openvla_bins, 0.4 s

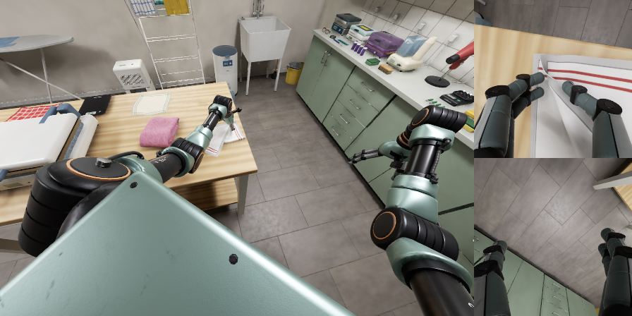R 520 40 604, 0 57 82, -85 -43 30, 126, tips 0 -75 146, 12 74 147, -12 74 147. L -38 -202 938, 11 16 98, 38 90 -20, 24, tips 0 21 145, 12 -20 147, -12 -20 146. Camera 681, 0 -57 -82

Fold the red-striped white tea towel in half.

128 128 128 128 128 128 255 128 128 128 128 128 128 128 128 128 124 119 135 134 130 126 49 128 128 128 128 128 128 128 128 128
